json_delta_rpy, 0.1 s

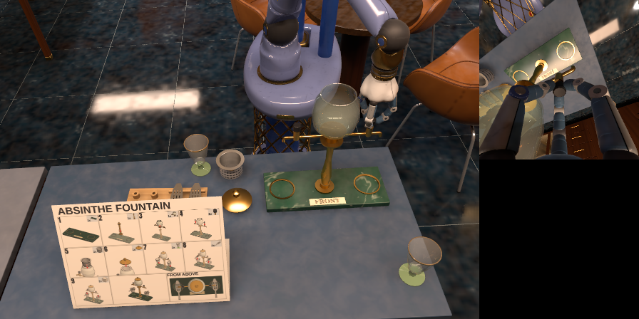R 398 282 302, 0 0 -100, 75 66 0, 17, tips 0 -16 146, 15 8 146, -14 8 147. Base. Camera 1267 114 1065, -66 -15 -74, -17 98 -5

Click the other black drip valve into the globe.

{"arm": {"position": {"x": -0.2, "y": 0.1, "z": -0.9}, "grip": 0.01}}
